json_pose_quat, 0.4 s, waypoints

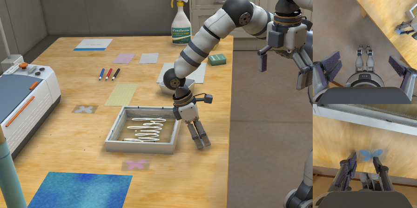R 405 -254 23, -25 23 -94, -58 -81 -5, 46. L 344 -1 308, 0 0 -100, 0 -100 0, 120. Camera 1111 599 773, -47 -74 -48, -82 57 -8
{"right": {"position": [0.405, -0.254, 0.023], "rotation": [0.075, -0.938, 0.298, 0.159], "gripper": 0.046}, "left": {"position": [0.344, -0.001, 0.308], "rotation": [0.001, 1.000, 0.000, 0.000], "gripper": 0.120}}

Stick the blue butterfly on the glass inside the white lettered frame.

{"right": {"position": [0.404, -0.256, 0.027], "rotation": [0.058, -0.937, 0.302, 0.166]}, "left": {"position": [0.343, -0.001, 0.308]}}
